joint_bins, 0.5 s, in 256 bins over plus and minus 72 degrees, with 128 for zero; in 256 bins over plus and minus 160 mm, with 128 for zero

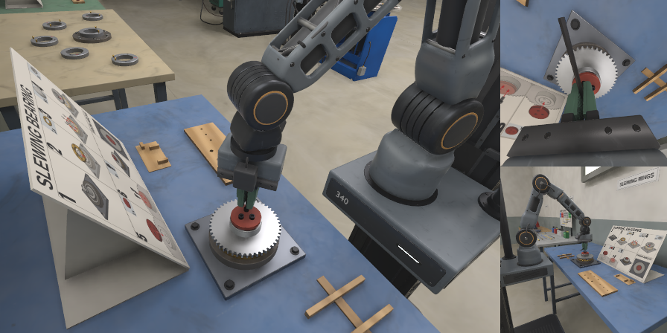R joints 12 14 121 -1 46 128, 426 -77 116, 0 -1 -100, -66 75 0, 5. Torso joints 505. Base. Camera 652 214 482, -47 -61 -63, -83 55 8

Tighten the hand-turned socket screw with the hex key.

128 127 128 128 128 92 1 128 128 128 128
